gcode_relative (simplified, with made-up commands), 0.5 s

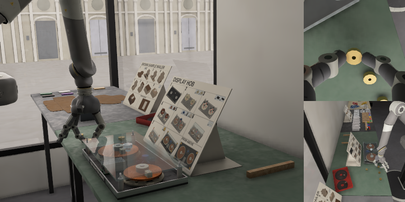R 435 96 893, 0 0 -100, -81 58 0, 23, tips 0 -25 175, 30 108 170, 0 21 177, -30 108 169. Base. Camera -5 -1200 1292, 49 85 -19, 86 -50 -4

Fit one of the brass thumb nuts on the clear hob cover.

G91 G1 X-10.5 Y-70.0 Z58.4 A-0.4 B0.2 C-5.2 S8.1
M100 (index) 0.0 -7.3 3.6
M100 (ring) 0.0 -7.4 4.7
